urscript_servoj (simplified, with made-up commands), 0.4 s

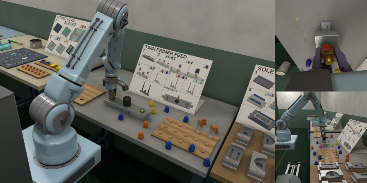R joints 9 38 28 120 -44 35 -64, 488 90 58, 0 0 -100, 99 17 0, 30. Torso joints 507. Base. Camera -341 -562 662, 76 45 -47, 54 -84 7
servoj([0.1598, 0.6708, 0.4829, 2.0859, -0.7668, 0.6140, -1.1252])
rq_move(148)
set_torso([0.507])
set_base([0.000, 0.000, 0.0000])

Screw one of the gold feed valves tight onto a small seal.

servoj([0.0964, 0.6611, 0.4111, 2.0773, -0.6776, 0.5896, -0.8751])
rq_move(191)
set_base([0.000, 0.000, -0.0003])
